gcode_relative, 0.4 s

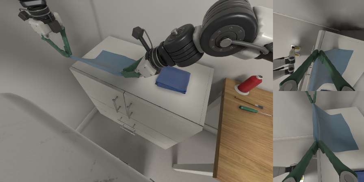R 482 222 943, -2 71 -70, 100 6 4, 2. L 459 549 939, 1 0 -100, 100 8 1, 2. Camera 221 33 1276, 50 26 -83, 47 -88 0

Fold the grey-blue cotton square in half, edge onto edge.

T1 G91 G1 X-6.6 Y-0.9 Z19.6 A1.8 B-0.8 C-0.3 S5.1
T2 G91 G1 X-5.1 Y-0.1 Z19.1 A0.0 B0.0 C0.0 S2.1
